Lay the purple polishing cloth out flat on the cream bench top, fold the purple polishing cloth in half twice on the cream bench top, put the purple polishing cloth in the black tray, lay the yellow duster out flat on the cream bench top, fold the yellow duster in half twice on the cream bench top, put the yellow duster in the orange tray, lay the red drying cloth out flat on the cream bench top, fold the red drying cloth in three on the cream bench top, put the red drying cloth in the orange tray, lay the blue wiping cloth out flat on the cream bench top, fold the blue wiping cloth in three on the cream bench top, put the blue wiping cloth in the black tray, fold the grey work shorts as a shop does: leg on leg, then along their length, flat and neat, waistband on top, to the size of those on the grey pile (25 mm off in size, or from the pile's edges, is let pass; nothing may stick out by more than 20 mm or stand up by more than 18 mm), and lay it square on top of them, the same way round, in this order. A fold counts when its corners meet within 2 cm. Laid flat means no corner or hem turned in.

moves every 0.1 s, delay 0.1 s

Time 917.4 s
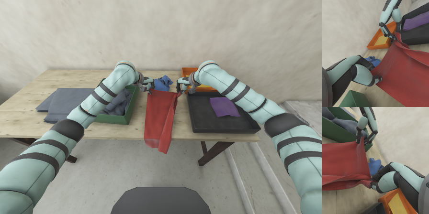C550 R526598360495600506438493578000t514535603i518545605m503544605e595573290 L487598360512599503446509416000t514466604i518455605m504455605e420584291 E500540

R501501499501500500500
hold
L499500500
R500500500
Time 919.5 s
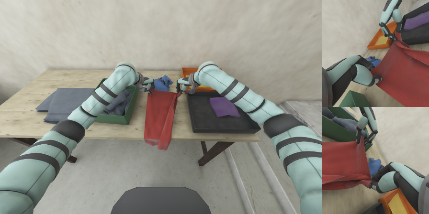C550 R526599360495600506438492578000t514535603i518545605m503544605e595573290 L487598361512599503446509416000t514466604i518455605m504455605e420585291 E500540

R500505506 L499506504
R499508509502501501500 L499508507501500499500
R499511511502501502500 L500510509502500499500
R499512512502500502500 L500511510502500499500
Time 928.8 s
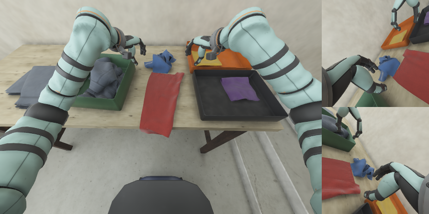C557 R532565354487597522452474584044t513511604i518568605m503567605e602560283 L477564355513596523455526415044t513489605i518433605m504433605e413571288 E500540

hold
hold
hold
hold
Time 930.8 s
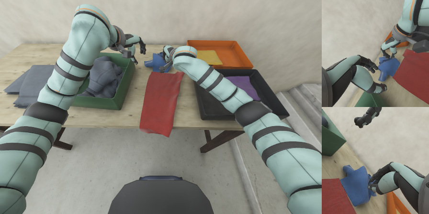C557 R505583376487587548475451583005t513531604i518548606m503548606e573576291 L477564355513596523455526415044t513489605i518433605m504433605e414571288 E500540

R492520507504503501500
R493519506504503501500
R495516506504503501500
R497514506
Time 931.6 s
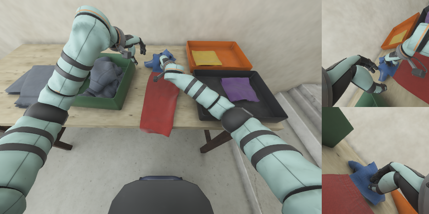C557 R501596384489582556482443580004t513531604i518548606m503548606e564582290 L477564355513596523455527415044t513489605i518433605m504433605e414572288 E500540

R500506513
R500504514501500501500e493493507
R501501514502500501500
R502500514
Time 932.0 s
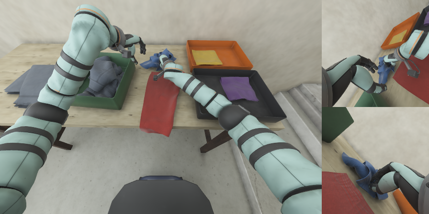C557 R500598388488582557482442580003t513532604i518548606m503548606e561579291 L477564355513596523455526415044t513489605i518433605m504433605e414571288 E500540

R501499514502500500500
R500500513503500501500t500497501
R500501513
R500501513502500500500t500498501
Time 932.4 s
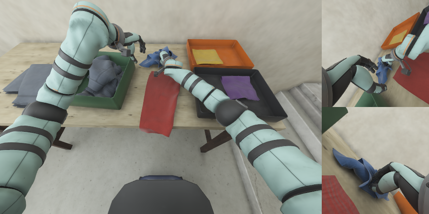C557 R501597395488580559483440578004t513532604i518548606m503548606e556575292 L477563354513596523455527415044t513489605i518433605m504433605e413571288 E500540

R500501514502500500500
R501501515502500500500
R501501512502500500500t499497501
R501501507
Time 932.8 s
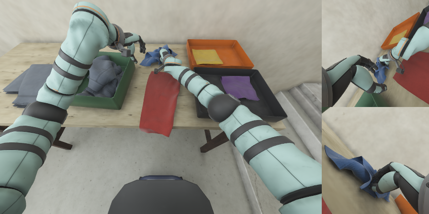C557 R501597402487578561483438576003t513532604i518548606m503548606e547569294 L477563354513596523455526415044t513489605i518433605m504433605e413571288 E500540

hold
hold
hold
hold
R501497497t500496501
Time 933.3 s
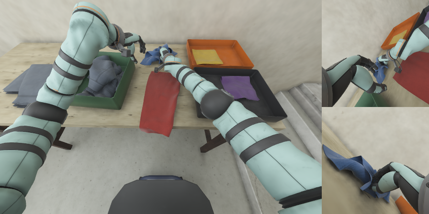C557 R501597404487577562483437576004t513532605i518548606m503548606e541565294 L477563354513596523455526415044t513489605i518433605m504433605e413571288 E500540

R501491495498501500500
R501485493497501500500t500499500
R501480492497500500500t500502499
R503480491496499500500
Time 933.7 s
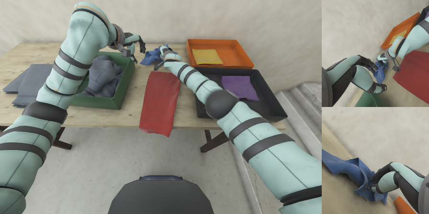C557 R501594403488579560483439577007t512528605i518548606m503548606e547567294 L477563354513596523455526415044t513489605i518433605m504433605e413571287 E500540

R505482489496499500500
R506484488497499500500
R506485487497498499500
R507486485497498499500e520496501
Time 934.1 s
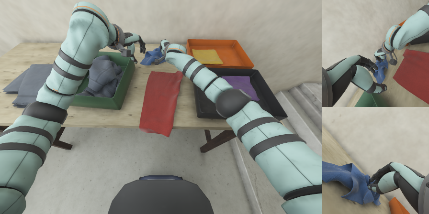C557 R502585399488582556482443580004t513531604i518548606m503548606e556567295 L477563354513596523455526415044t513489605i518433605m504433605e413571288 E500540

R507485484497498499500
R508485484497498499500
R508485485497498500500
R508486486496499500500
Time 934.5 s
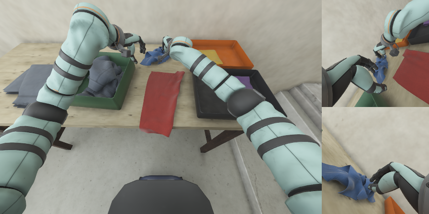C557 R506579392488585552479447582004t513531604i518548606m503548606e565566295 L477563354513596523455526415044t513489605i518433605m504433605e413571288 E500540

R508487485496499499500
R508488484497498499500
R509489484497498499500
R510490483496498499500
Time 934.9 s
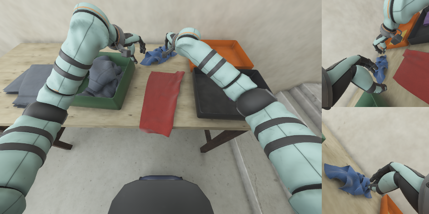C557 R509573386487587547477451584004t513531604i518548606m503548606e572565295 L477563354513596523455526415044t513489605i518433605m504433605e413571288 E500540

R511490483496498499500
R510490483497498499500
R510491483497499499500
R511491484496499499500
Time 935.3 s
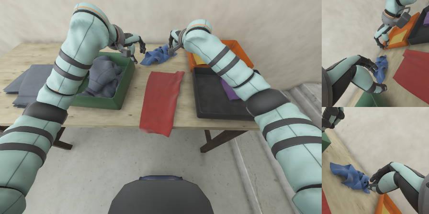C557 R513568378487590542473456586004t513531604i518548606m503548606e578564293 L477563354513596523455526415044t513489605i518433605m504433605e413571288 E500540

R510491484496498499500
R509491483497498499500
R510491483497499499500
R510490483496498499500
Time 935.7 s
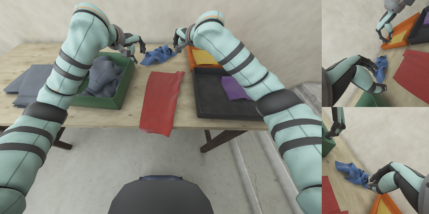C557 R518564371488592538471460587004t513531604i518548606m503548606e584563292 L477563354513596523455526415044t513489605i518433605m504433605e413571288 E500540

R509490483496498499500e513489498
R508492486497499499500
R505494490
R502497494499499500500
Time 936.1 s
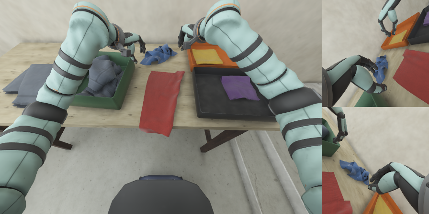C557 R522559364488594533468465588004t513531604i518548606m503548606e590559290 L477563354513596523455526415044t513489605i518433605m504433605e413571288 E500540

hold
hold
hold
R500497499 L500497498e499493500
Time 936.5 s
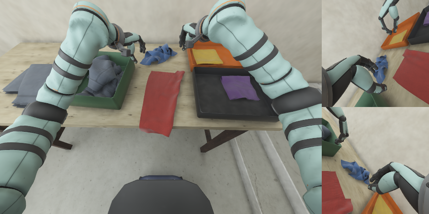C557 R523558363488594532467466588004t513531604i518548606m503548606e591558290 L477563354513596523455526415044t513489605i518433605m504433605e413571288 E500540

R500489499e496489497 L500489497e495480497
R500480498501500500500e495480494 L500479497501500500500e494467494
R500474496e495474493 L500474497e495461492
R500473497e493473493 L500473498e497461493
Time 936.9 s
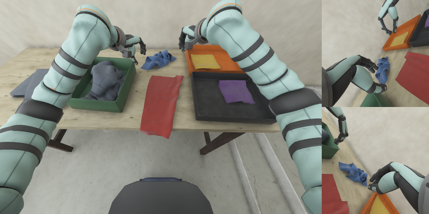C556 R523558366488594533467465588004t513531604i518548606m503548606e590560292 L477563357512596524455527415044t513489605i518433605m504433605e411569290 E500540

R500478499e493476493 L500477499e500466493
R500483500e494478493 L500482500e501471492
R500484500e494479493 L500484500e501473492
R500484500e493480493 L500484500e501473493
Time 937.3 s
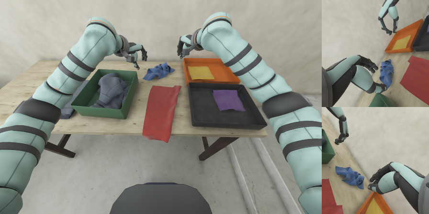C552 R522561373488594533467465588004t513531604i518548606m503548606e588561296 L477565364512596524455527415044t513489605i518433605m504433605e410567294 E500540

R500488500e493482493 L500488500e502475493
R500496501499500500500e494490495 L500497500499500500500e501483494
R500502501 L500502500
R500503500
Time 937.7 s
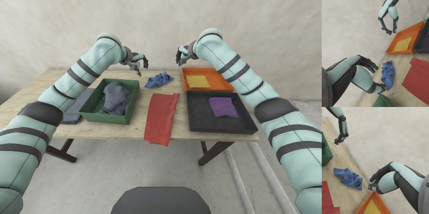C550 R522566379488594532467466588004t513531604i518548606m503548606e585564299 L477571370512597523455526415044t513489605i518433605m504433605e410566296 E500540

hold
hold
R500499497 L500499497
R501500495502498499500t500494500i500506500m500506500 L500502494t500505500i500494500m500494500
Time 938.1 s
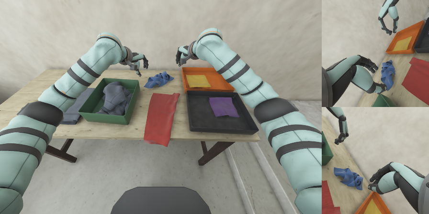C550 R523566378488594532467466588004t513531604i518548606m503548606e585564298 L477571370513597523455526415044t513489605i518433605m504433605e410566295 E500540

R502503493503494498500t500489500i500511500m500512500 L501506491t500511500i500489500m500488500
R502505489505491496500t500484500i500516500m500516500 L501510487501499500500t500516500i500484500m500484500
R502506487506488495500t500483500i500517500m500517500 L502513483m500488500
R503507485507487495500 L502513482
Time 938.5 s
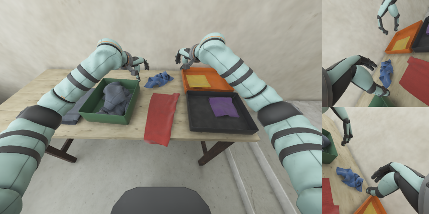C550 R523568375489592537454462581036t513516605i518564606m503564606e590567295 L478575364512596524456527415075t512504605i518416606m504417605e408569293 E500540

R503507485507487496500 L502513481501500499500
R503508485506487496500 L502514481t500501500
R504508485506487495500 L501515482501499500500
R504508486507487495500 L501514483
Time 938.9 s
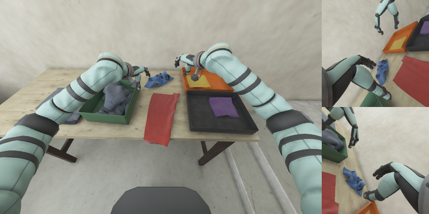C550 R525571369488589543439459568048t512509605i518570606m503570606e595570292 L479580358513596526456529415079t512507604i518415605m504415605e405573290 E500540

R503508487507487495500 L501514482
R503507487506487495500 L501514482501500499500
R503508486506487495500 L502514483501499499500
R503508486506487495500 L502514483
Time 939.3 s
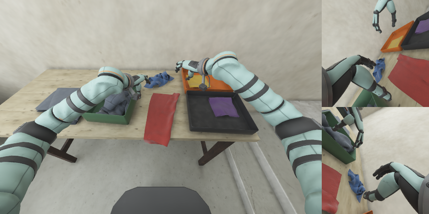C550 R526574364485585550424458549048t512509604i518570606m503570606e601572287 L479586350513595527457530415079t512507604i518415605m504415605e402578286 E500540

R503508486506487495500 L503514482501500500500
R503509486506487495500 L501514482502500500500
R502510486507488494500 L500513481502500499500
R501510486507489492500 L501514480502500499500
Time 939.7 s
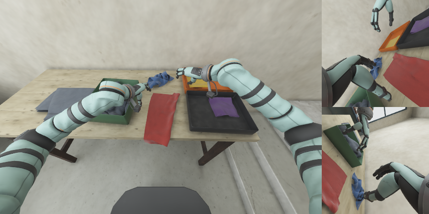C550 R527578359482581555413461529048t512509604i518570606m503570606e606573282 L480592343514595529458532415079t512507604i518415605m504415605e400583282 E500540

R500511485506489492500 L501515480503500499500
R499511485507489492500 L501515480503500498500
R499510485507489492500 L501515479503500498500
R499511485507489491500 L501515479503500499500
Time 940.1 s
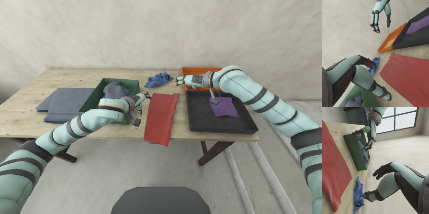C550 R527582353482577561405470509048t512509605i518570606m503570606e610574279 L481598334516593534459537417079t512507604i518415605m504415605e398590275 E500540

R500511486507489491500 L501516479503500499500
R500511486507489492500 L501516480503500499500
R500512485507489492500 L500515480503500498500
R500511485507490492500 L501515480503500498500
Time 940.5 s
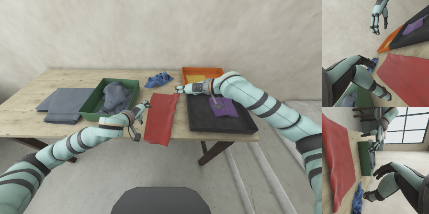C550 R527587347481572567402483490048t512509604i518570606m503570606e612574276 L481605326518591538460542419079t512507604i518415605m504415605e397597267 E500540

R500511485506490491500 L501516480503500499500
R500511485506489491500 L501515480503500499500
R500511486507489492500 L502515481503500498500
R500511486507490491500 L502515487504500497500
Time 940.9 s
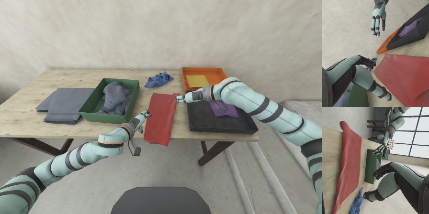C550 R527591341478567571404497473048t512509604i518570606m503570606e614575274 L482611317520588542461547421079t512507604i518415605m504415605e396603257 E500540

R499511486507492489500 L501515492506500497500
R499512487507492488500 L501514495507500497500
R499511487507492489500 L502514495507500497500e499505484
R499511486507492489500 L502514495507500497500
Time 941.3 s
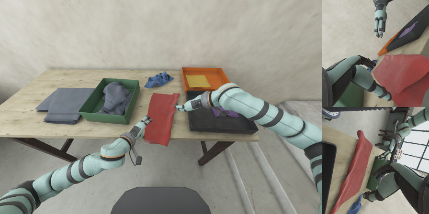C550 R527596335479563575409517461048t512509604i518570606m503570606e615574273 L483617314524583550463555425079t512507604i518415605m504415605e395608248 E500540

R499511486507492489500 L502514495507500497500
R499511487507493489500 L502513496507500496500
R499511488507493489500 L502514496507500496500
R499512487507492489500 L502514496507500496500
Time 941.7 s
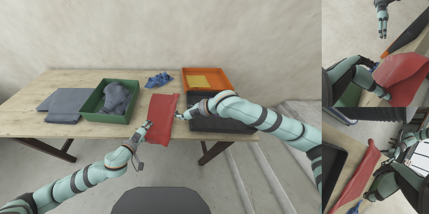C550 R527601330481557580419536454048t512509604i518570606m503570606e616574272 L484623313528576558467565432079t512507604i518415605m504415605e396611240 E500540

R499511487507492488500 L502514496507500496500
R498511487506492488500 L502514495507500497500
R498511487506493489500e497505501 L502514495507500497500
R499509489505494492500 L502512496506500497500
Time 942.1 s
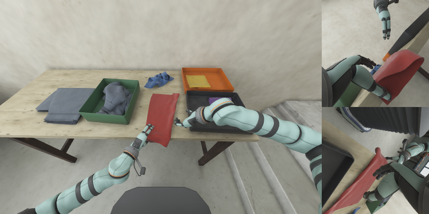C550 R526605325480552583433555450048t512509604i518570606m503570606e615575273 L485629312532568566470573439079t512507604i518415605m504415605e400615231 E500540

R500506492504496494500 L502509497504500498500
R500504496502498496500
L500502499
hold
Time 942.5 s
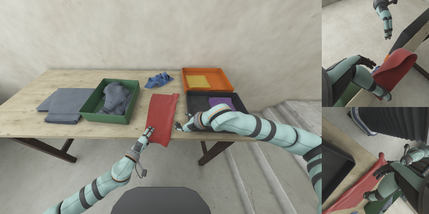C550 R526607322480549585440562449048t512509604i518570606m503570606e614577273 L485632311533564569472577442079t512507604i518415605m504415605e404617225 E500540

hold
L499506500
L499511501
L499512501
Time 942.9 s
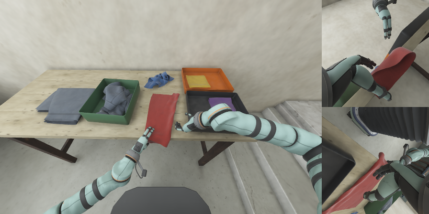C550 R526607322480549584440562449048t513509604i518570606m503570606e614576273 L485633311533564569472577442079t512507604i518415605m504415605e404618225 E500540

L499509500
L499506499
hold
L500501499
